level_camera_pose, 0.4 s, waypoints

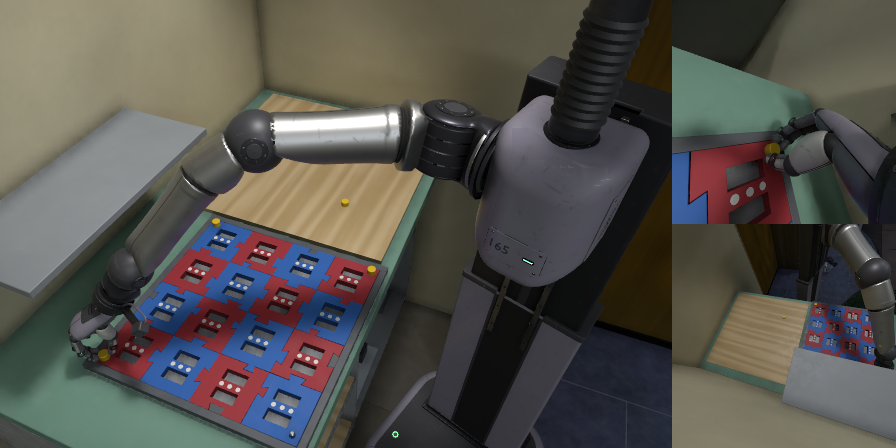R -412 800 515, 0 100 0, -95 0 -30, 14, tips 13 24 105, 20 50 105, 5 50 105, -8 35 49. Base. Camera 1655, 0 69 73, 100 0 0
R397700379500600500405500470014t500500500i500500500m500500500r500500500 B500500500

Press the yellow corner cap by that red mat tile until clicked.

R398695380499600500404499471029t500494500i500509500m500510500r500499503
